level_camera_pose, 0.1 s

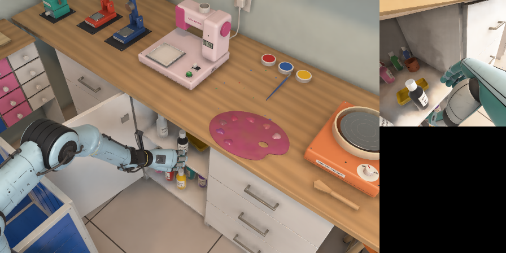R -78 1212 901, 12 73 67, 98 0 -17, 75, tips 18 9 148, 25 102 150, 5 102 149, -15 103 145, -33 105 130. Camera 1365, 0 76 65, 100 0 0
R481803475512573567598500483075t500500500i500500500m500500500r500500500l500500500

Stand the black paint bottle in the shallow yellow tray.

R487812476511574566599500484075t500500499i500501500
